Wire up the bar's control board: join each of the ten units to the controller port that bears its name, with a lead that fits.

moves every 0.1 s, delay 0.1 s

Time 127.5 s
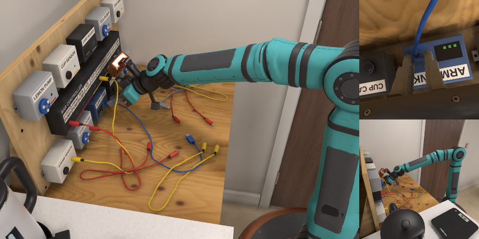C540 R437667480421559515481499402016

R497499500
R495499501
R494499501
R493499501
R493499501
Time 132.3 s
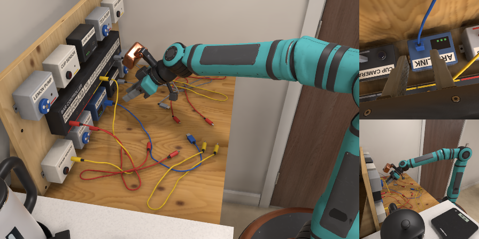C540 R454658477424564511485499401032

R534487497499486483500
R526493499499485482500
R520497501499484483500
R516498502500484483500
R513498503501484483500
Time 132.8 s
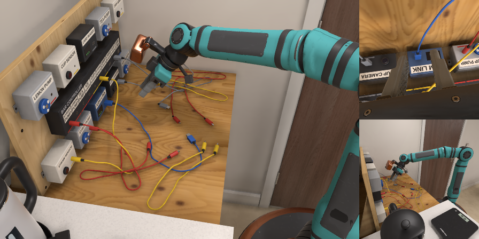C540 R466654476438579499502500400032

R512498503502483483500
R512499503503483483500
R513498503504483484500
R514497504505483484500
R514497504505483484500
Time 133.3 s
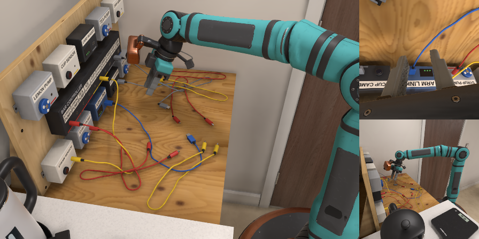C540 R471654477458590490524500403032

R513497505505484484500
R513497505506484484500
R513498506507484485500
R513497506508483485500
R513497506508483486500
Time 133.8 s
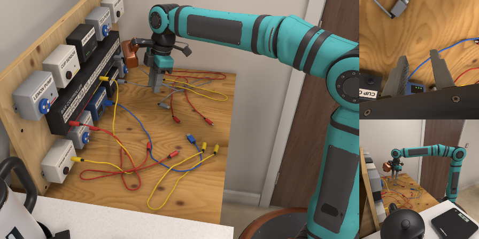C540 R475653479480598490544499410032

R512497506509483486500
R512497507510484486500
R511498508510484487500
R509499510511484487500
R506502512512484488500
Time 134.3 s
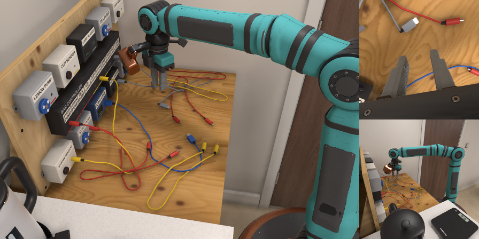C540 R480653482500600500563500422032

R503504515512484488500
R501506517513484488500
R499507518514484489500
R498509519514484490500
R498509519515485490500
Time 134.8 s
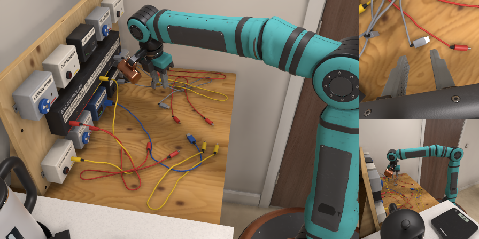C540 R481654488514598517578499437032

R497509519515485491500
R496508519516485491500
R495508520516484492500
R494509519516484493500
R490513519515486494500
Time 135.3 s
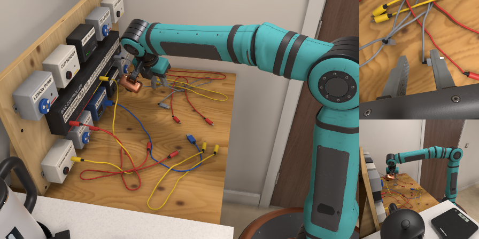C540 R479658496520590539589500454032

R485516519513490495500
R481519516509495497500
R479519513506499498500
R481516508
R485512505501502500500
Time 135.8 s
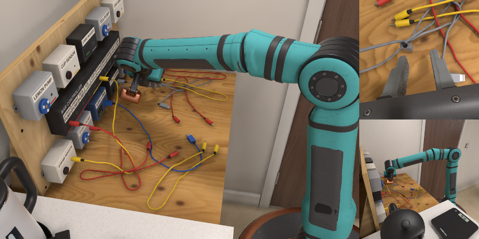C540 R473665503520581555594500466032

R491507502
hold
hold
hold
R502499501500501500500
R502500503500503500500
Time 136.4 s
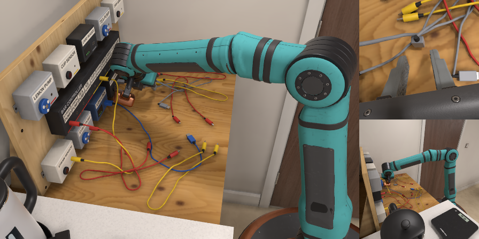C540 R469668504521581555593500464032

R503501505500506500500
R504502507501508500500
R505502508501510500500
R506502509501510500500
R506501508500509500500
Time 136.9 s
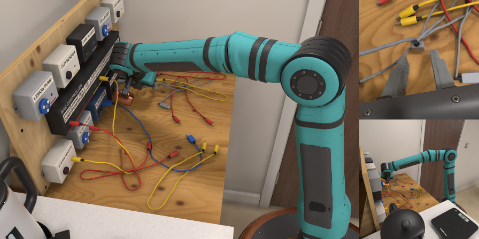C540 R470669506525580554590500457032

R506500507500507500500
R505499505500505500500
R504499504500504500500
hold
hold
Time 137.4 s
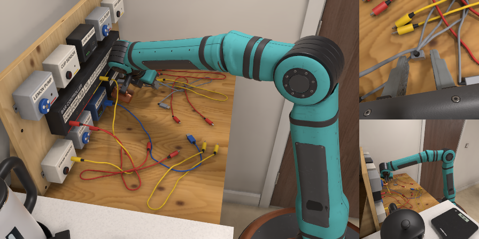C540 R471670509530580551586500449032

hold
hold
R501498500500500501468
hold
hold
